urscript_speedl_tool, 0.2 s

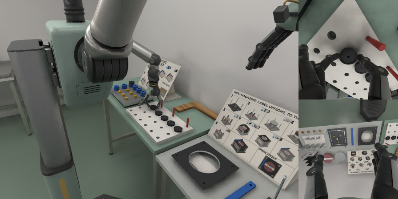R 313 123 399, 0 100 0, -50 0 87, 126, tips 0 -75 145, 23 74 147, 0 74 147, -23 74 147. L 31 592 1092, 0 100 0, 97 0 -26, 43, tips 0 32 145, 23 -97 133, 0 -29 146, -23 -94 136. Base. Camera 622, 0 45 89, 100 -1 0

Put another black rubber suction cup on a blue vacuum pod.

speedl(in_tool([0.000, 0.000, 0.000, 0.00, 0.00, 0.00]), a=5) # right
rq_move(0) # right
set_thumb([0.000, 0.000, 0.000]) # right
set_index([0.000, 0.000, 0.000]) # right
set_middle([0.000, 0.000, 0.000]) # right
set_ring([0.000, 0.000, 0.000]) # right
speedl(in_tool([0.052, -0.041, -0.117, 0.00, 0.00, 0.00]), a=5) # left
rq_move(198) # left
set_thumb([0.000, -0.012, 0.000]) # left
set_index([0.000, 0.020, 0.017]) # left
set_middle([0.000, 0.006, -0.001]) # left
set_ring([0.000, 0.013, 0.010]) # left
set_base([0.000, 0.000, 0.00])
